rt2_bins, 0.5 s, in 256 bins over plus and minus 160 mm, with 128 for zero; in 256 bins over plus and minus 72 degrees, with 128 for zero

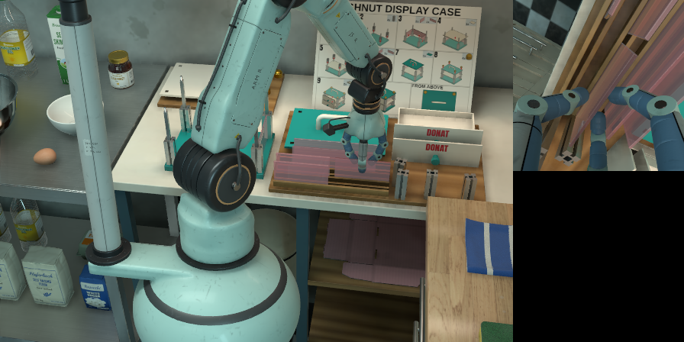R 296 -269 74, 0 -1 -100, 100 -2 0, 25, tips 0 -20 146, 18 10 146, -18 10 147. Base. Camera -1046 -285 1088, 77 16 -61, 17 -98 -3

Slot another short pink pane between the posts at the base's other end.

0 128 128 128 128 128 128 241 128 133 128 123 126 128 133 126 128 128 128 128
